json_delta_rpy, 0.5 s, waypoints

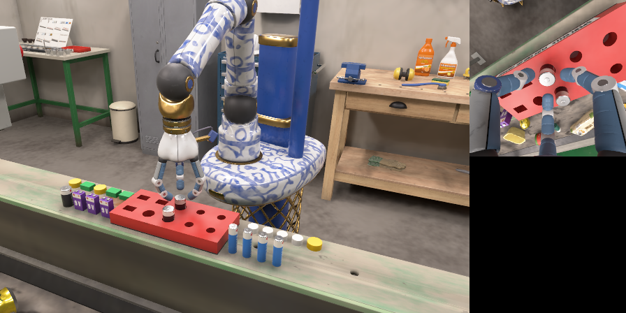R 472 129 73, -1 0 -100, 72 69 -1, 40, tips 0 -28 146, 24 14 146, -24 14 146. Base. Camera 1004 664 492, -74 -54 -40, -59 80 2

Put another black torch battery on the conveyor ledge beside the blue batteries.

{"arm": {"position": {"x": -1.4, "y": 0.1, "z": -16.8}, "rotation": {"roll": 0.0, "pitch": 0.2, "yaw": 0.1}, "grip": 0.05, "thumb": {"thumb_x": 0.0, "thumb_y": 11.5, "thumb_z": -1.7}, "index": {"index_x": -12.6, "index_y": -6.8, "index_z": -3.1}, "middle": {"middle_x": 11.4, "middle_y": -7.1, "middle_z": -3.1}}, "base": {"forward": 0.1, "left": -0.3, "turn_left": -0.1}}
